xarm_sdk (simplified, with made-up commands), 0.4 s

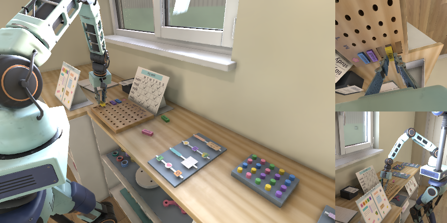R 224 581 831, -11 35 -93, -96 -29 0, 19. Base. Camera 204 -481 1281, 33 82 -48, 92 -38 -2
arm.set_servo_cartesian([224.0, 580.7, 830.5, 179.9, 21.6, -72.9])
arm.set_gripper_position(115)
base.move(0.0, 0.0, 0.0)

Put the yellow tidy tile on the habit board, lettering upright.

arm.set_servo_cartesian([222.9, 581.8, 817.7, 179.9, 21.6, -72.4])
arm.set_gripper_position(60)
base.move(-0.1, 0.1, 0.0)
